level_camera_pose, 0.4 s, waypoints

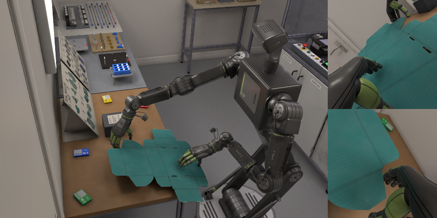R -159 1224 1339, 7 99 10, -66 13 -74, 76, tips 15 1 124, 21 92 126, 4 93 125, -12 93 122, -28 94 107. L 180 1267 1246, -39 91 -11, 88 40 25, 96, tips 15 12 123, 21 -106 124, 4 -106 125, -13 -107 122, -28 -104 102. Base. Camera 1278, 2 60 80, 100 -4 0
R460806585507599510434513426076t500500500i500500500m500500500r500500500l500500500 L545817561461591489588540525096t500500500i500500500m500500500r500500500l500500500 B500500500

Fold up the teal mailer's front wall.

R465804586516597518436524427076t500499500i500501500r500501500 L545818561468594491591533526096m500500501
